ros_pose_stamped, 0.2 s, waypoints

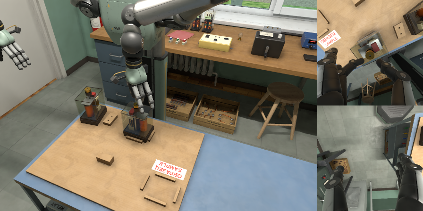R 496 -405 269, 0 0 -100, 0 100 0, 126, tips 0 -75 145, 23 74 147, 0 74 147, -23 74 147. L 459 209 216, 0 0 -100, -56 -83 0, 28, tips 0 24 144, 23 -82 144, 0 -22 146, -23 -80 144. Base. Camera 1070 558 755, -71 -30 -64, -38 92 0
right_pose: {position: {x: 0.4957, y: -0.4046, z: 0.2691}, orientation: {x: 0.000, y: -1.000, z: -0.001, w: 0.001}}
right_gripper: {position: 0.1261}
right_thumb: {thumb_x: 0.0000, thumb_y: -0.0753, thumb_z: 0.1451}
right_index: {index_x: 0.0230, index_y: 0.0736, index_z: 0.1467}
right_middle: {middle_x: 0.0000, middle_y: 0.0736, middle_z: 0.1467}
right_ring: {ring_x: -0.0230, ring_y: 0.0736, ring_z: 0.1467}
left_pose: {position: {x: 0.4593, y: 0.2086, z: 0.2162}, orientation: {x: -0.956, y: 0.292, z: -0.002, w: 0.002}}
left_gripper: {position: 0.0284}
left_thumb: {thumb_x: 0.0000, thumb_y: 0.0242, thumb_z: 0.1440}
left_index: {index_x: 0.0230, index_y: -0.0824, index_z: 0.1436}
left_middle: {middle_x: 0.0000, middle_y: -0.0220, middle_z: 0.1456}
left_ring: {ring_x: -0.0230, ring_y: -0.0800, ring_z: 0.1438}
base: {forward: 0.0000, left: 0.0000, turn_left: 0.000}

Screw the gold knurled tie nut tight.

right_pose: {position: {x: 0.4953, y: -0.4045, z: 0.2694}, orientation: {x: 0.000, y: -1.000, z: 0.000, w: 0.001}}
left_pose: {position: {x: 0.4463, y: 0.2168, z: 0.2606}, orientation: {x: -0.956, y: 0.293, z: -0.001, w: 0.002}}
left_gripper: {position: 0.0514}
left_thumb: {thumb_x: 0.0000, thumb_y: 0.0368, thumb_z: 0.1450}
left_index: {index_x: 0.0230, index_y: -0.0945, index_z: 0.1357}
left_middle: {middle_x: 0.0000, middle_y: -0.0337, middle_z: 0.1467}
left_ring: {ring_x: -0.0230, ring_y: -0.0945, ring_z: 0.1355}
base: {forward: 0.0000, left: 0.0002, turn_left: 0.000}
